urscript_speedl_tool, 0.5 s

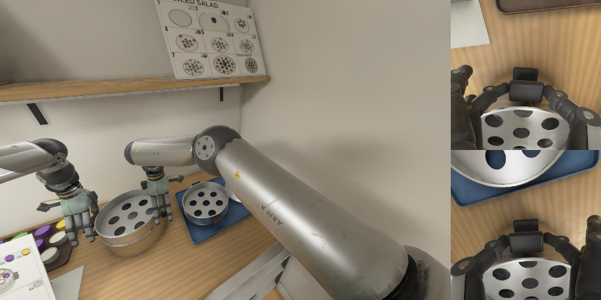R -257 519 431, 0 100 0, 32 0 -95, 44, tips 0 -32 145, 23 87 142, 0 30 147, -23 87 142. L -498 518 348, 0 100 0, -32 -1 95, 44, tips 0 32 145, 23 -78 145, 0 -29 146, -23 -78 145. Base. Head -18 31. Camera 644, 0 51 86, 100 0 0

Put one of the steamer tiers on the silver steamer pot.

speedl(in_tool([0.000, -0.001, 0.000, 0.00, 0.00, 0.00]), a=5) # right
rq_move(143) # right
set_thumb([0.000, -0.015, 0.000]) # right
set_index([0.000, 0.009, -0.007]) # right
set_middle([0.000, 0.015, 0.000]) # right
set_ring([0.000, 0.009, -0.007]) # right
speedl(in_tool([0.001, 0.001, 0.000, 0.00, 0.00, 0.00]), a=5) # left
rq_move(150) # left
set_thumb([0.000, 0.009, 0.000]) # left
set_index([0.000, 0.000, 0.000]) # left
set_middle([0.000, -0.011, 0.000]) # left
set_ring([0.000, 0.000, 0.000]) # left
set_base([0.000, 0.000, 0.000])
set_head([0.00, 0.00])
